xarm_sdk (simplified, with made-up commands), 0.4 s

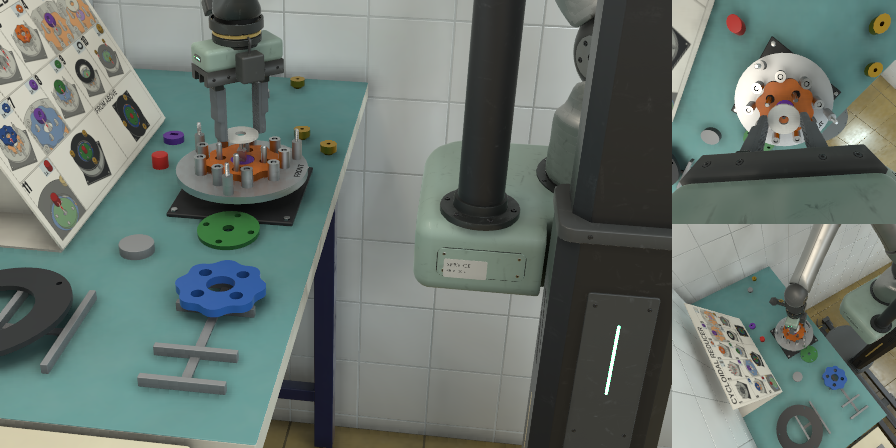R 124 470 99, 0 0 -100, 65 -76 0, 46. Camera -1028 182 614, 86 12 -49, 14 -99 1
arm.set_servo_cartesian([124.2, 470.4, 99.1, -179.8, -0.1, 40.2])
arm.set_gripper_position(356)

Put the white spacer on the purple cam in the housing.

arm.set_servo_cartesian([124.0, 470.5, 89.2, -180.0, -0.1, 40.2])
arm.set_gripper_position(278)
